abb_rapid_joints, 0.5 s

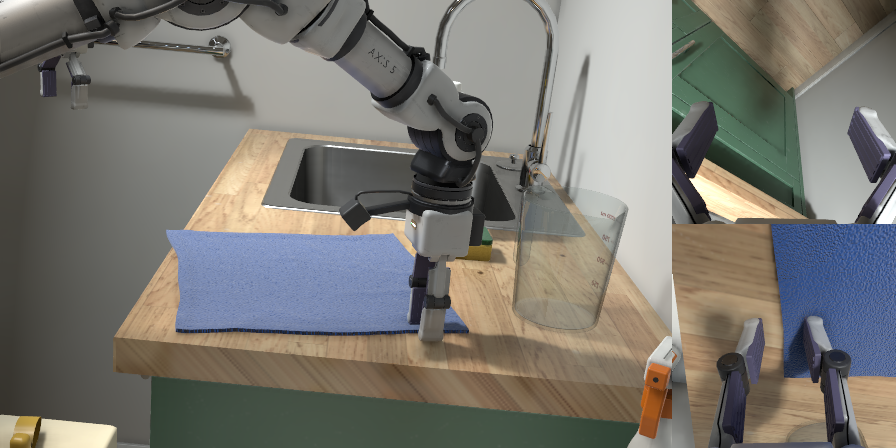R joints 131 36 71 -27 -57 18, 591 -546 18, 0 0 -100, 51 86 0, 32. L joints 147 0 97 0 -50 0, 563 248 108, 0 0 -100, 0 100 0, 96. Torso joints 606. Camera -123 -1124 412, 66 68 -31, 73 -68 9
T_ROB_R: MoveAbsJ [131.0,35.9,71.1,-27.3,-56.9,17.9], vmax, fine, tool0;
T_ROB_R: g_MoveTo 31.5;
T_ROB_L: MoveAbsJ [146.9,0.1,97.1,-0.2,-49.7,0.1], vmax, fine, tool0;
T_ROB_L: g_MoveTo 96.0;
Set_torso [606.2];

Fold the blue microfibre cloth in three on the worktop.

T_ROB_R: MoveAbsJ [130.2,35.1,70.8,-26.4,-56.7,17.8], vmax, fine, tool0;
T_ROB_R: g_MoveTo 14.5;
T_ROB_L: MoveAbsJ [146.7,0.0,96.8,-0.1,-49.9,0.1], vmax, fine, tool0;
